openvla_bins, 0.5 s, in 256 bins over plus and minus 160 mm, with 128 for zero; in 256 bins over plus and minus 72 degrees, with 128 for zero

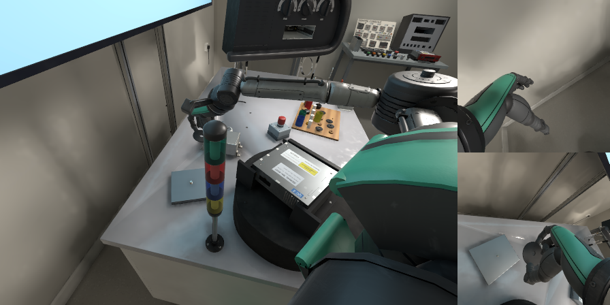R -83 -48 632, -5 75 66, -64 -53 56, 30, tips 16 15 109, 16 77 109, 6 44 65, -10 42 58, -22 41 53. L -509 301 312, -5 76 65, 97 19 -14, 96, tips 15 12 123, 21 -106 124, 4 -106 125, -13 -107 122, -28 -104 102. Base. Head -42 38. Camera 1348, 6 -75 -66

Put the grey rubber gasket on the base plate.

109 208 184 128 134 134 70 128 128 128 128 128 128 128 128 128 128 128 128 128 128 128 128 128 128 128 128 128 255 128 128 128 128 128 128 128 128 128 128 128 128 128 128 128 128 128 128 128 128
